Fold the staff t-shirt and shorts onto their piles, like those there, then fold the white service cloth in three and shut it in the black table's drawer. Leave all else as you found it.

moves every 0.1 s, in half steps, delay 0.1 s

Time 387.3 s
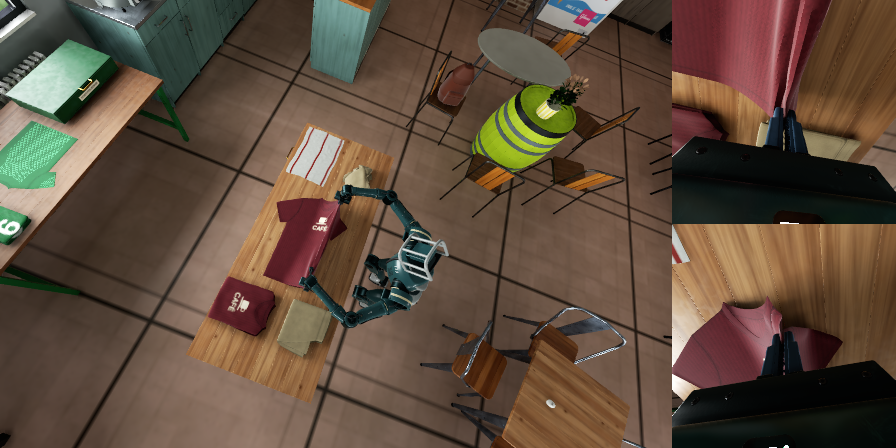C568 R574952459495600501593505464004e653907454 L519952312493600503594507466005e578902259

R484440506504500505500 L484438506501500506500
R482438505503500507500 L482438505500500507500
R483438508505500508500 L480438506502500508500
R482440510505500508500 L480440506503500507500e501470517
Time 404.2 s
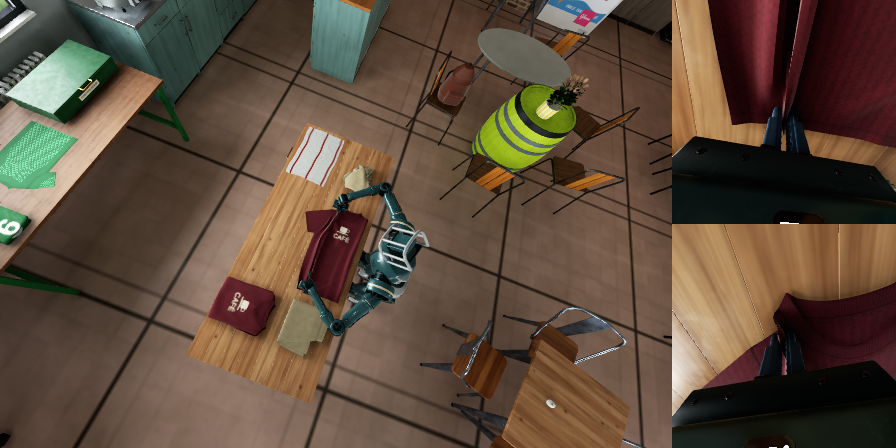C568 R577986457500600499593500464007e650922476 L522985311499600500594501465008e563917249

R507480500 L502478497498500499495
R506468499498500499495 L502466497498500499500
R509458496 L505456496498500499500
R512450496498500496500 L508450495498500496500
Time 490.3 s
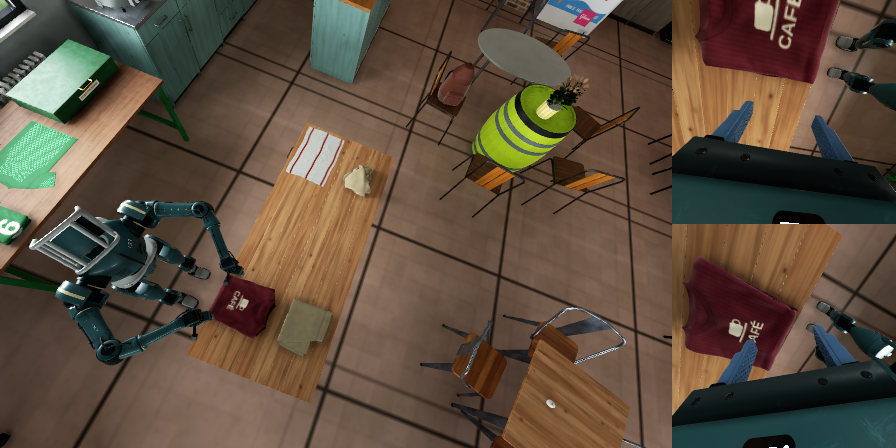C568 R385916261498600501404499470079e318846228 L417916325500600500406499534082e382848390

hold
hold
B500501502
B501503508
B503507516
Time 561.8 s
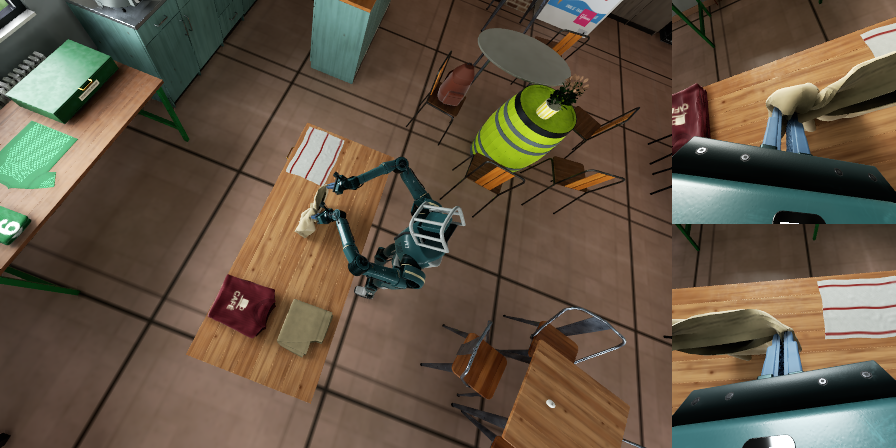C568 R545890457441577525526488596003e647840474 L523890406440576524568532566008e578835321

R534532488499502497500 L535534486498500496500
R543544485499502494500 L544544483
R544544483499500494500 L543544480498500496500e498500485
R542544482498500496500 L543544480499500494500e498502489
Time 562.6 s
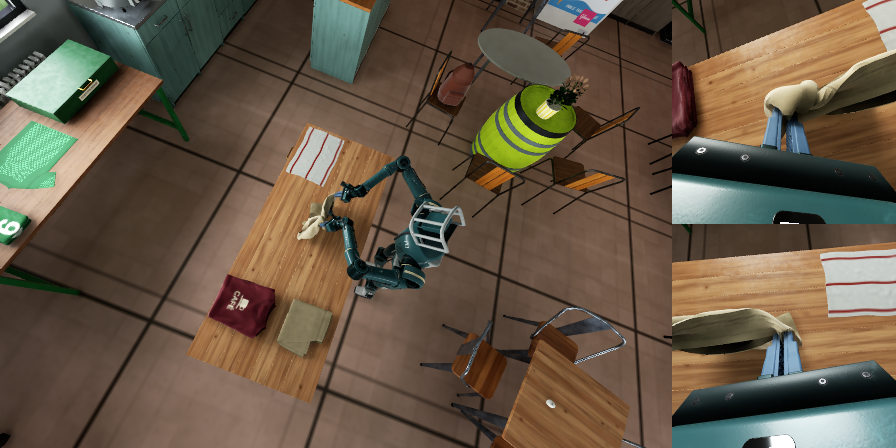C568 R560906450445580524526489596003e652844479 L538905400444580523569530565008e577836317

R537546486499500494500 L537546486497500493500
R536546488497500493500 L536546485497500493500
R535546486497502493500 L536546485497500493500
R536546485498502492500e499510502 L536546485497500493500e496514502
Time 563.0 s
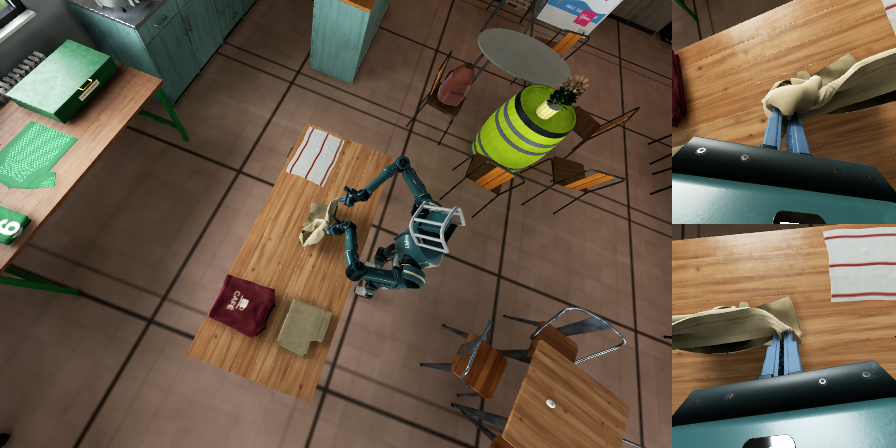C568 R569918447449583522525490596003e654848481 L547917396448583521571528565008e576840316

R536544485498500492500e499510502 L534546484497500493500e496514502
R535544486497500493500e502514504 L536546485497500493500e495520504
R536546488497500493500 L535548486497500493500e495522504
R536546488498500492500 L535546486497500493500e497520505
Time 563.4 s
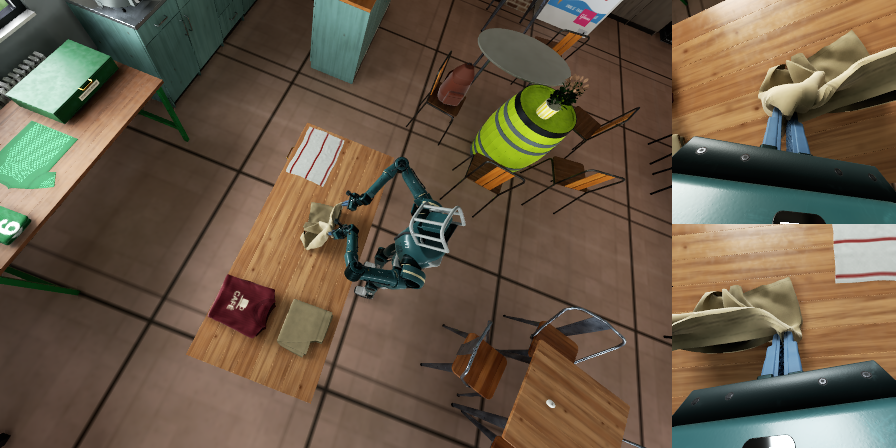C568 R576926444453586521525490596003e654851481 L554926393452585519572526565008e575844316

R535546486498500492500 L536544485495500492500e497520505
R535546486497500493500 L536546485496500491500e496522502
R537546486497500493500 L536546485498500492500e496524502
R537546486497500493500 L536546485497500493500e497526505
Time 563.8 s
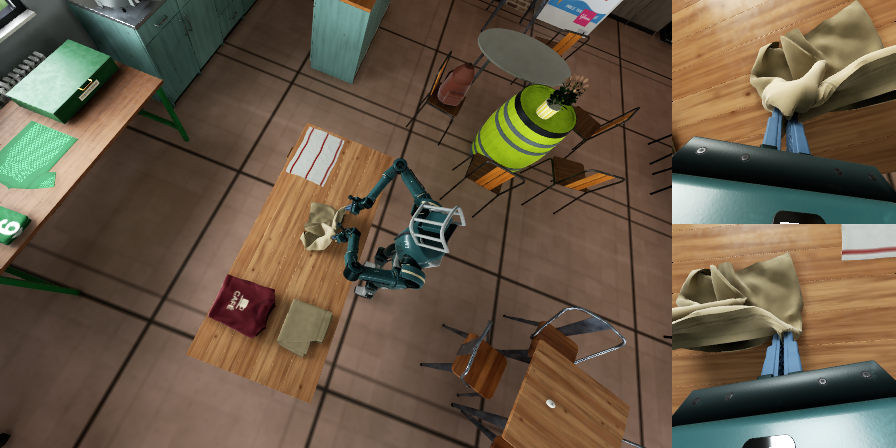C568 R584938441459589519524491597003e654855482 L563937390457589517573523564008e574849317

R535546486497500493500 L536548485497500493500e497526505
R535546486498500492500 L536548485497500493500e499526509
R536546485498500492500 L536546485497500493500
R536546485495500492500 L536544485495502492500
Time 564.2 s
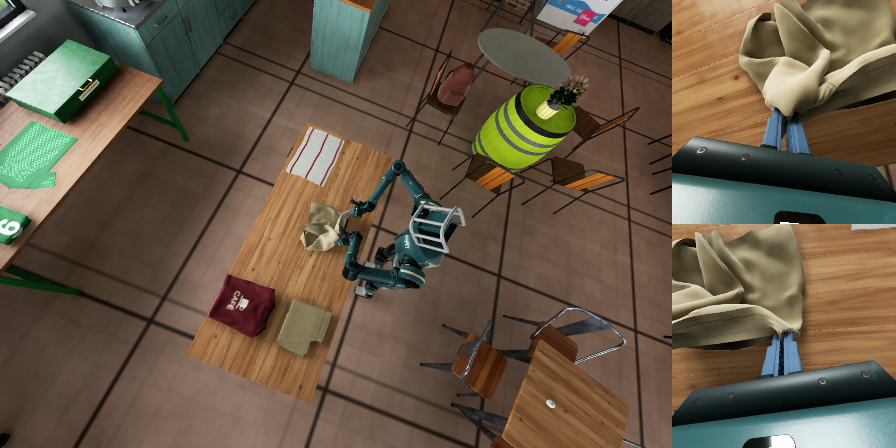C568 R592948437464592517524492597003e654860482 L570948386462591515574521564008e573854319

R535546486495500492500 L535544486496502491500
R537546486496500491500 L535546486496500491500
R537546486496500491500 L534546484496500491500
R536544485496500491500 L534546484496500491500e502546494
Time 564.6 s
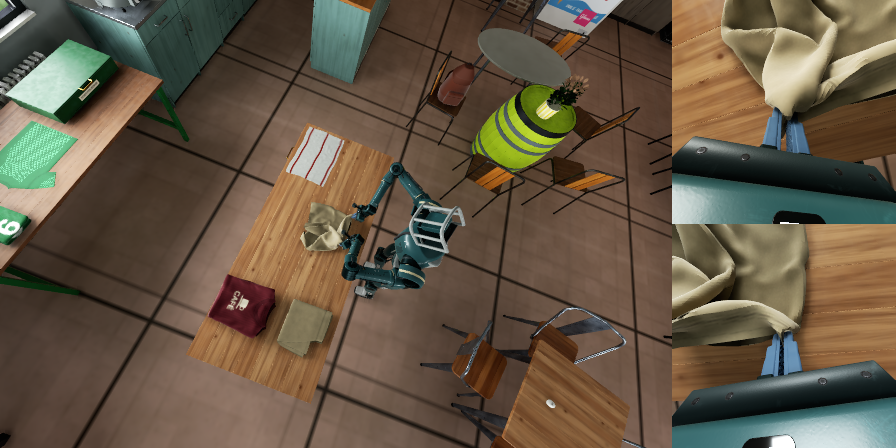C568 R600958434469594514523493597003e653866482 L578958383468594513576518563008e573861320

R535546486496500491500 L536546485496500491500e502550489
R535546486496500491500 L535546486496500491500e503542495
R536546485496500491500 L535546486496500491500
R536544485496500491500 L535546486495500490500
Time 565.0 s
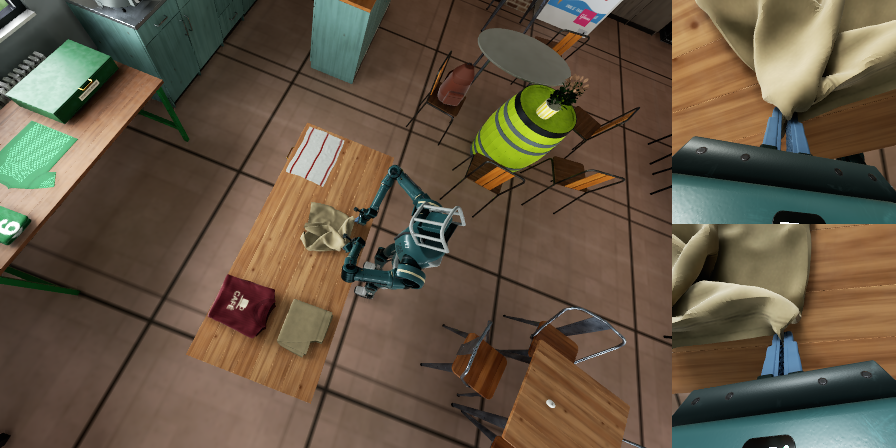C568 R608968431476596511523494597003e653872481 L586968380474596510577514563008e574871319

R535544486496500491500 L536546485495500490500
R531540489496502491500 L532540487496500491500e507538493
R525534490498500492500 L525532490497500493500e508542484
R520526491499500494500 L518524490499500494500
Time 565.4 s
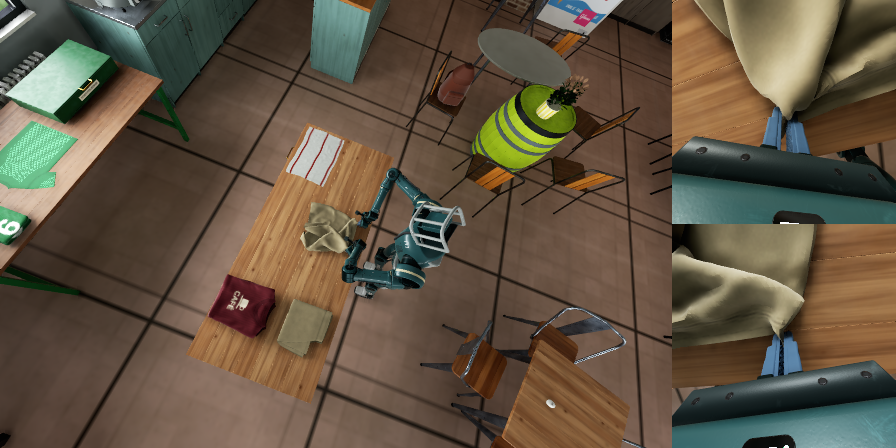C568 R615977428483598509523495597003e652878479 L593977377481598507577511562008e575879319

R515518495 L514518492
R508510498498500499500 L508510495
L503504499498502499500
R500500500
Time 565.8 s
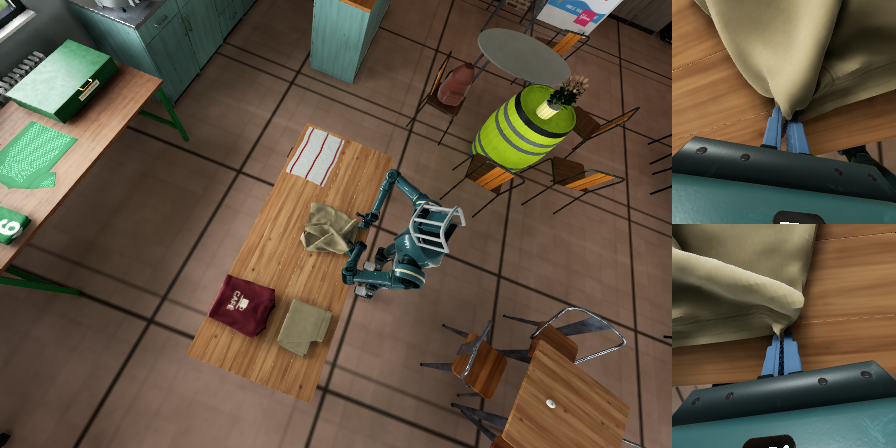C568 R617981427485599508523496597003e652880478 L595980376483598507578509562008e576884318

hold
hold
hold
L501500498501500498514
L501500498501500498522
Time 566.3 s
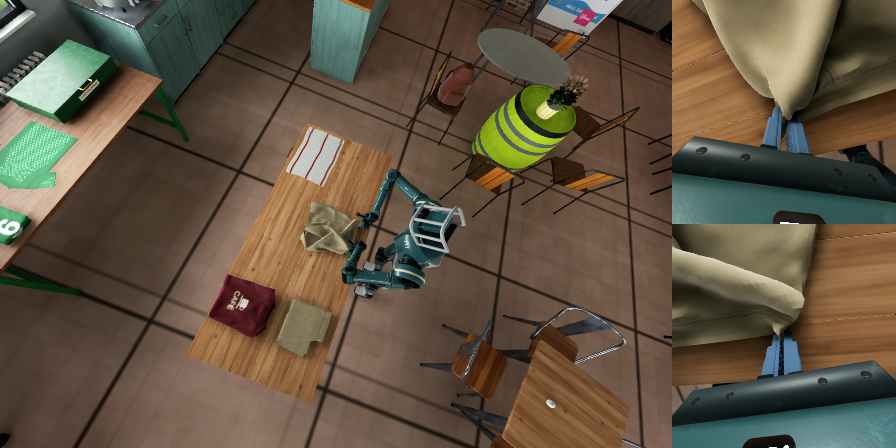C568 R617981427485599508523496597003e652880478 L595980376483598506578509562012e576884318

hold
L502502501500500500519
hold
L503500499500500500509
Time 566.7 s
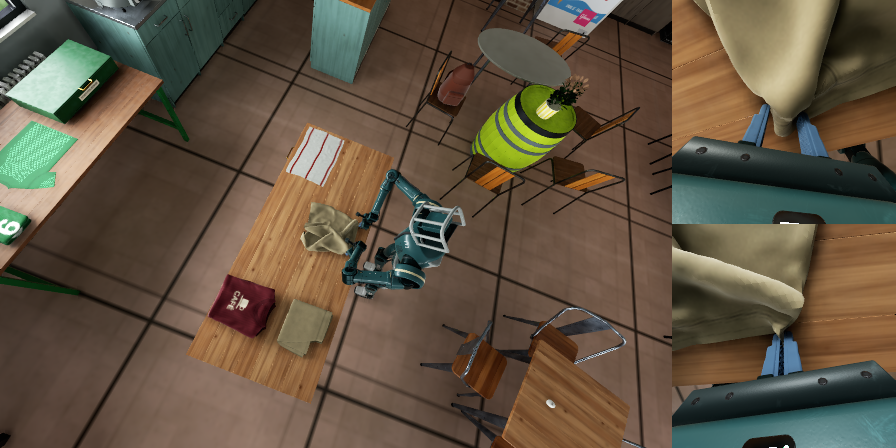C568 R617981427485599508523496597003e652880478 L596981376484598507578509562043e576884318

L502488497501498498500
L503476495501494498504
L505460496501492498500
L506450494500490500505
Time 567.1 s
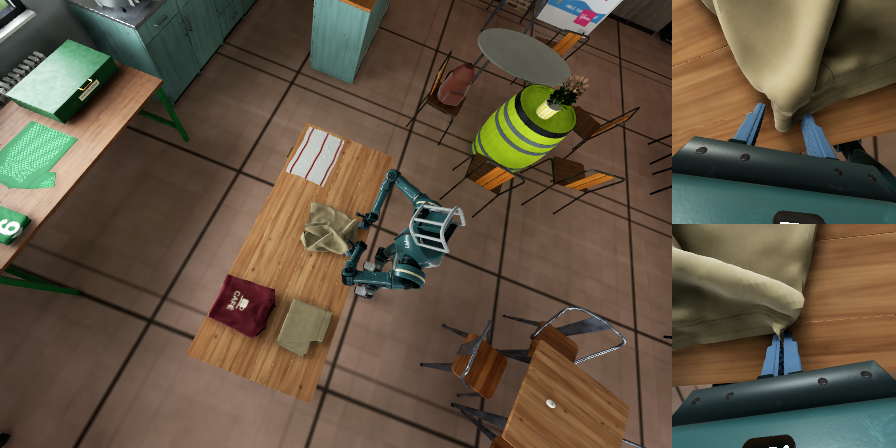C568 R617981427485599508523496597003e652880478 L596977375485599507576507564052e576883316

L507446493501488498500e491468487
L504444490501488498505
L504446490501486498500
L504446490500484496506
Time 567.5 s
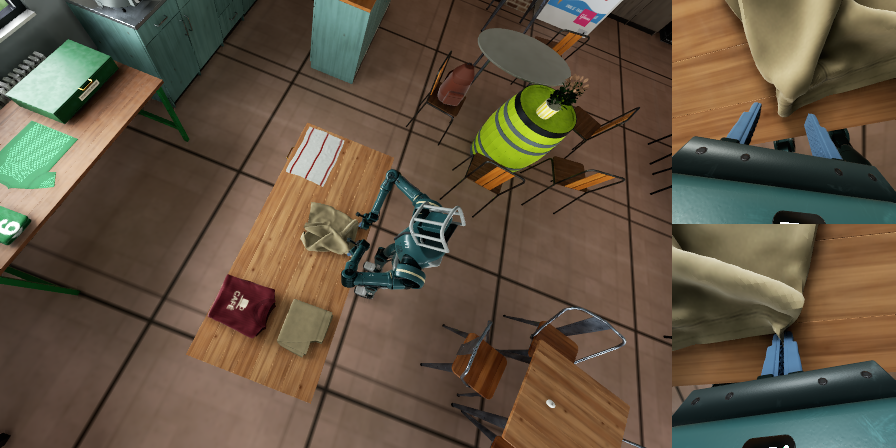C568 R617981427485599508523496597003e652880478 L597967374485599506571506570062e574876313

L503446492500484496500
L501448491500486496500
L500460493499488497500
L499470494501490498500e498478492
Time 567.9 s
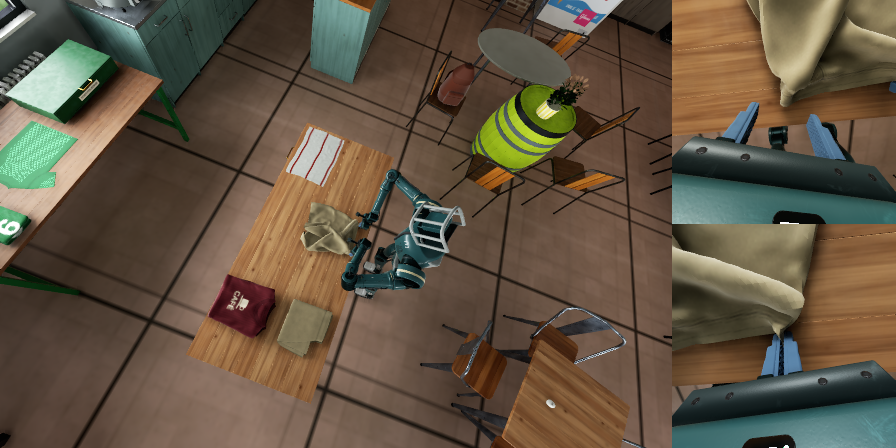C568 R617981427485599508523496597003e652880478 L598954372487599505562504578068e573870308

L501484498
L500494500500500500505
L500500500
L500500500500500500497
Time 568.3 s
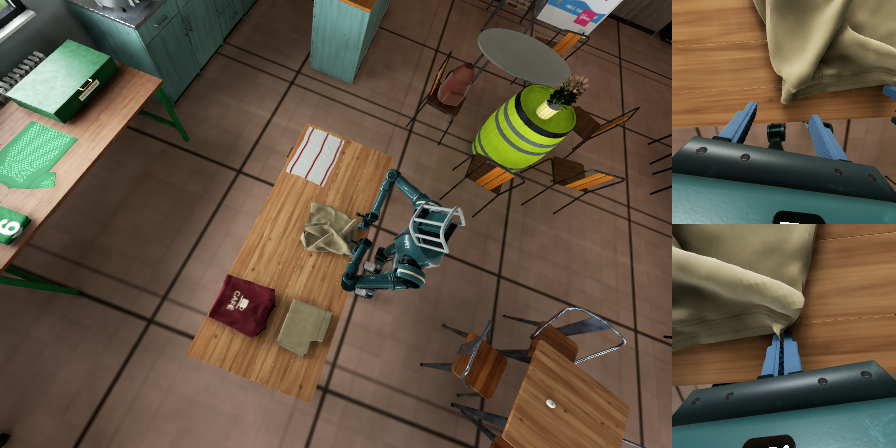C568 R617981427485599508523496597003e652880478 L598951371487599505560503580073e573867307

hold
hold
hold
R500490500 L494498491503504499500
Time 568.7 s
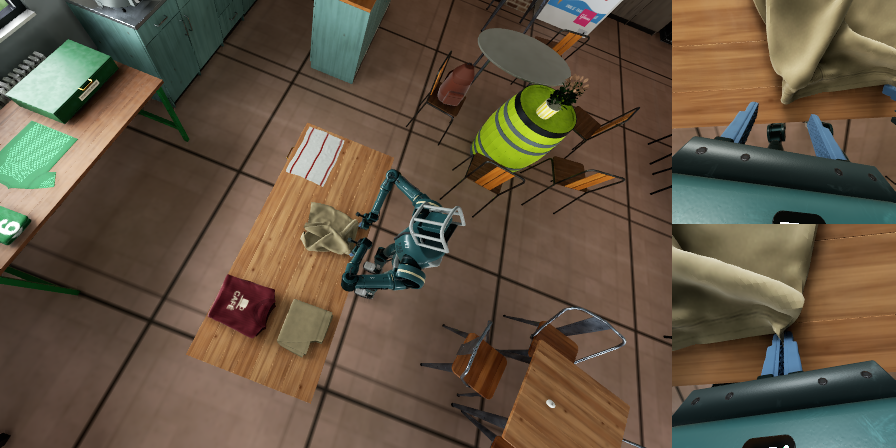C568 R617981427485599508523496597003e652880478 L598951371487599505560503580070e573867307

R498478499 L487494480504508500500
R495464497501500503500 L480488468508514503500
R493454496501500506500 L474484460510518504500
R492442497500500507500 L467482448512524503500
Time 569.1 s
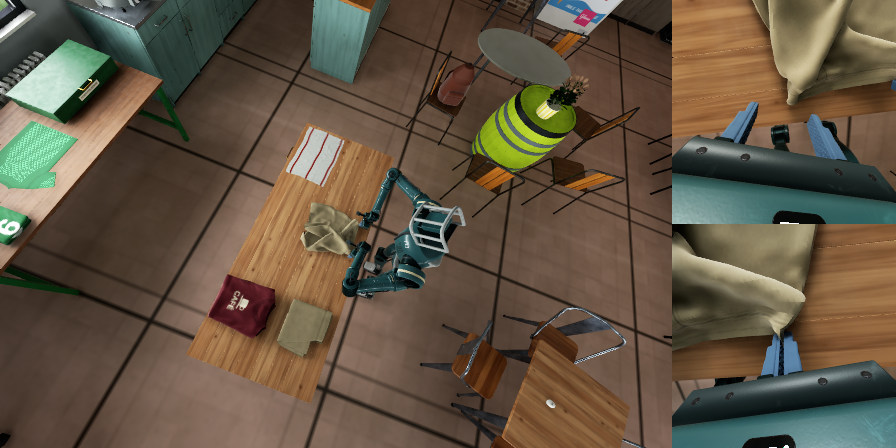C568 R617975427483598508523496597003e653878479 L595949366487599511566500575070e573866299

R490432496499500509500e507458512 L460480439516528505500
R489428495500500507500 L460478437517528506500
R490428494500500507500 L462478440516528505500
R489428495500500507500 L464478449516528505500
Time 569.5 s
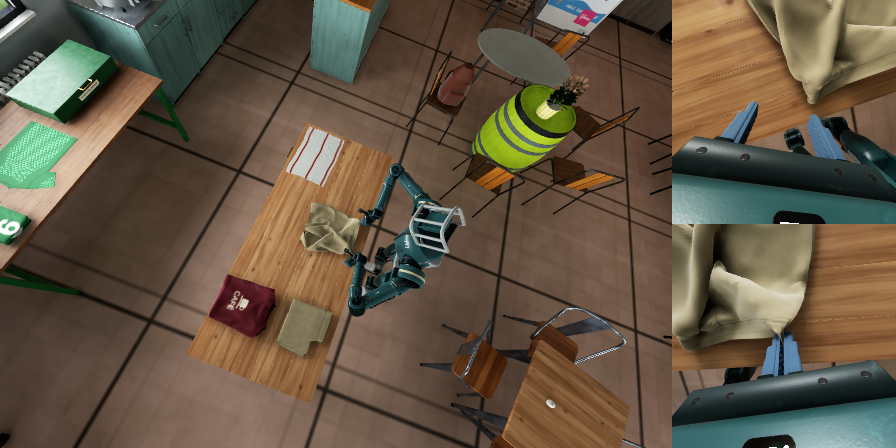C568 R615960426478597508523497597003e654870482 L586944353487596525580495560070e580861275

R486428496502500508500 L465480454517530504500e567500413
R486428496502498508500 L466482460517530504500e567506424
R487430494499500509500 L471484467516528505500e554510442
R487430494499500509500 L478486479515526507500e542510460
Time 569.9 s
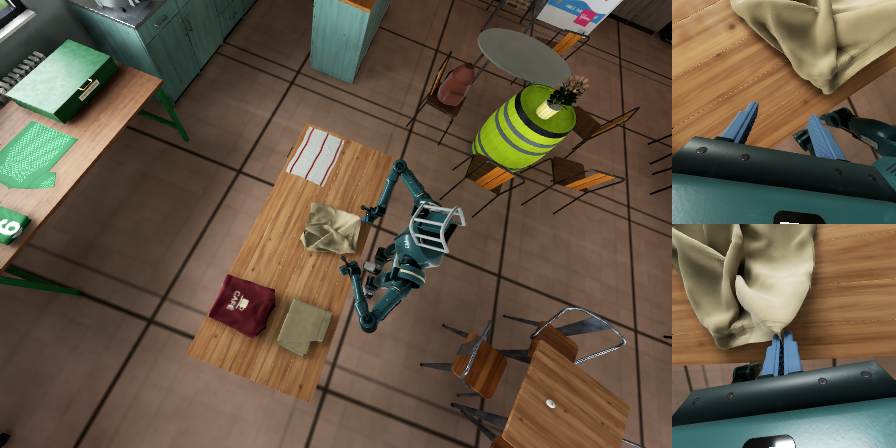C568 R612944425472596508522498597003e657861484 L579940344491592539591491541070e594860256

R487428494500500507500 L483488487514524504500
R485428493500500507500 L484488492512520503500
R484428495499500509500 L484488495511516502500
R486428496499500509500 L484490495511514502500
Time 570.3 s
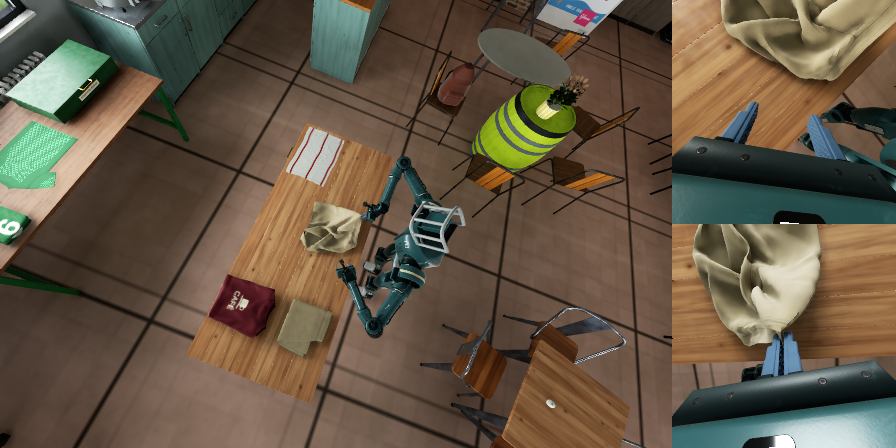C568 R609929423466594508523500597003e659853485 L575937341496587549597490524070e602861249

R486428496499498509500 L484490495511514502500
R485428493499498509500e510460495 L487490494511514502500
R484428492499500509500 L484490495511514502500
R483426494499500509500 L486490496511514502500
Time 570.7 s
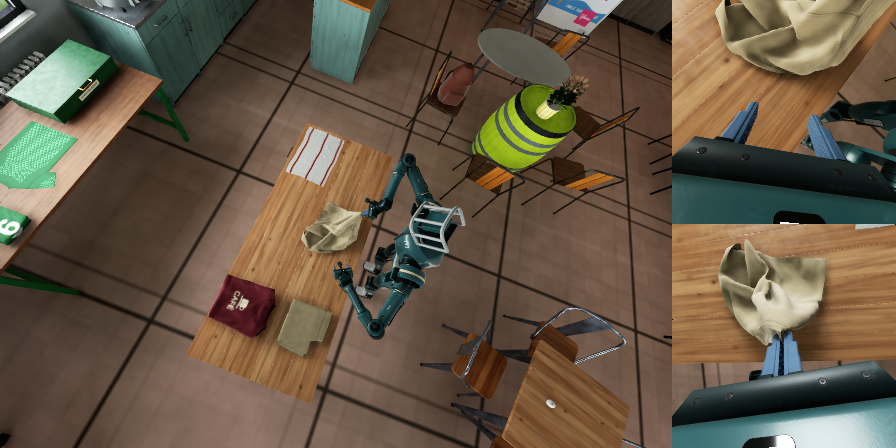C568 R606913422460591507522502598003e662846485 L572935340501583557599490513070e604862247

R483426494499500509500 L488492497509514501500
R483428494499500509500 L488492497509514501500
R484428492499500509500 L485492498511514502500
R484428492499500509500 L487492499511514502500
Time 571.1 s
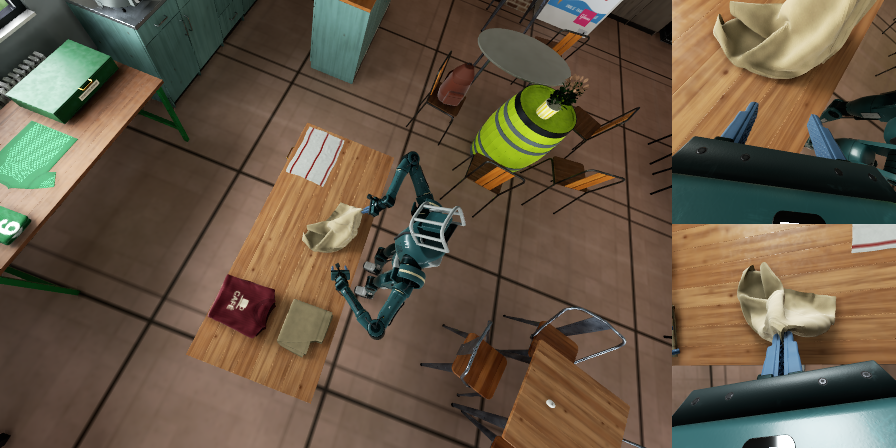C568 R602899421455589506522504598003e664839484 L569933339505579561599490504070e604862247

R484426492499500509500e509466489 L489492498512514500500
R484426492499498509500e509466489 L489492498512514500500
R481426493499498509500e508470491 L487492499511514502500
R483428494499500509500 L487494501511514502500
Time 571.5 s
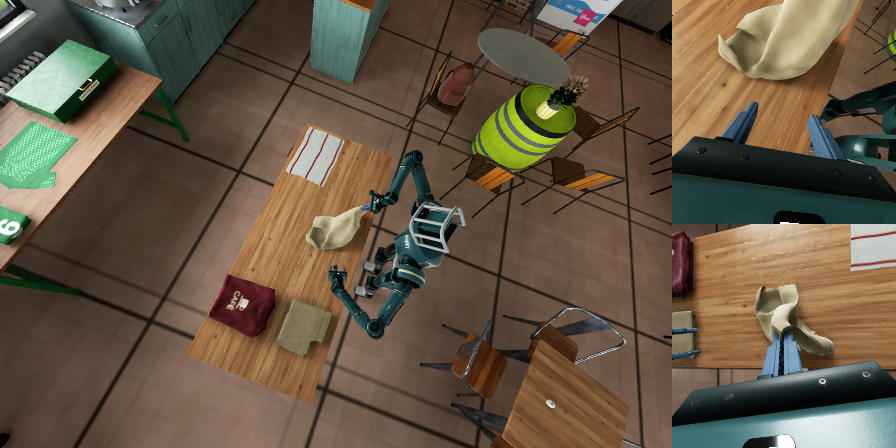C568 R598881419449586506521506598003e666832482 L566931339512573568599492491070e603863247

R483428494499500509500 L490494501509514501500
R481426493499500509500 L490494501509512501500
R481426493499500509500 L489494502511512502500
R481426493499500509500 L489494502511514502500
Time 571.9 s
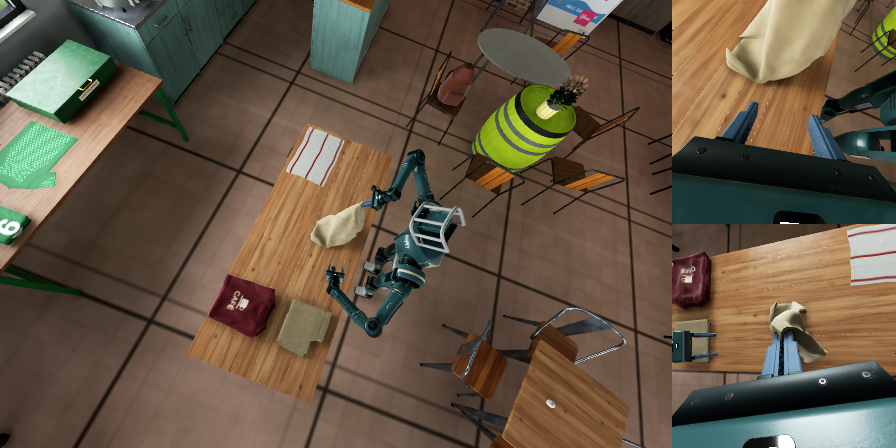C568 R594865417444582505520508598003e667827480 L564930339519568571598493480070e601863249

R481426493499500509500e502474485 L489496502511514502500
R481426493499500509500e504472483 L489496502512514500500
R481428493501498510500e501476484 L491496504512512500500
R483438494499498509500e499480487 L492496505509512501500
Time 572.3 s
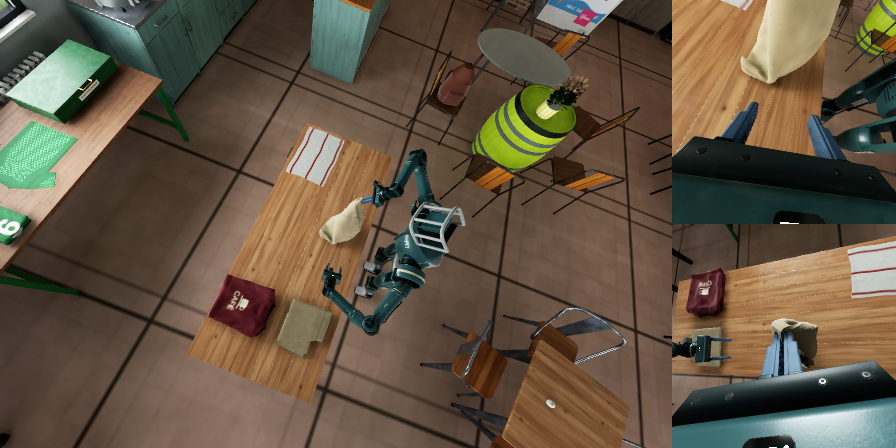C568 R590849416439579504519510598003e667821476 L561929340526562574595497469070e598865252

R484450495499500509500 L493498503506510502500
R489462495 L495498504506506502500
R492472497500500504500 L497500501504504500500
R497484498
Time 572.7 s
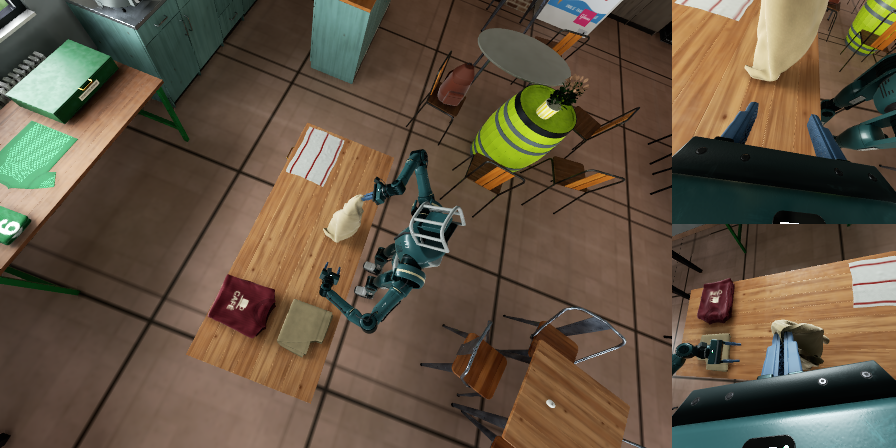C568 R587840415435576504519511598003e666817474 L560928341530558576593499464070e596866254

L500500500
hold
hold
hold
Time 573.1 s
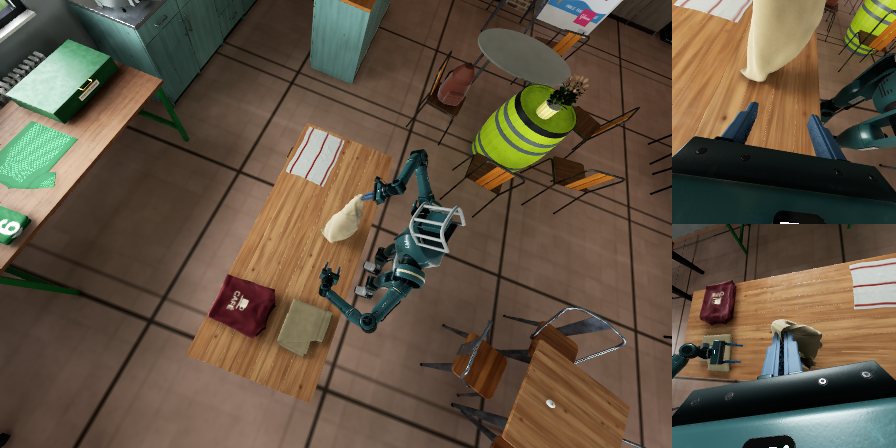C568 R587838415435576504518511598003e666817473 L560928341531558576593499463070e596866254

hold
hold
hold
hold
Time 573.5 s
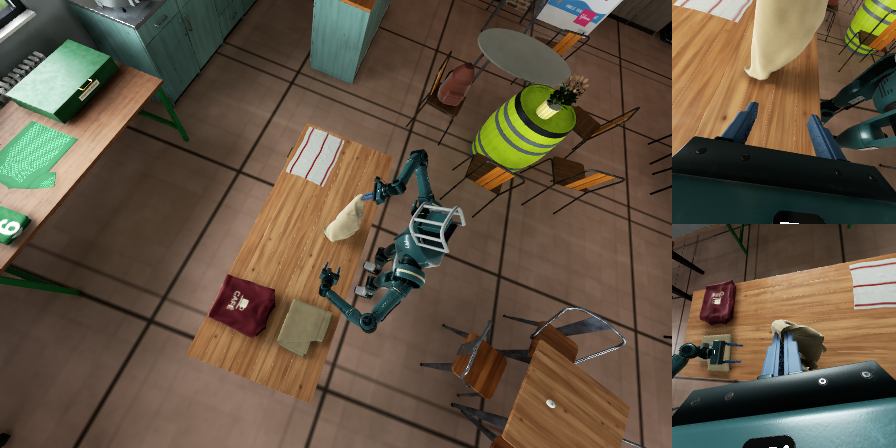C568 R587838415435576504518511598003e666817473 L560928341531558576593499463070e595866254

hold
hold
hold
hold
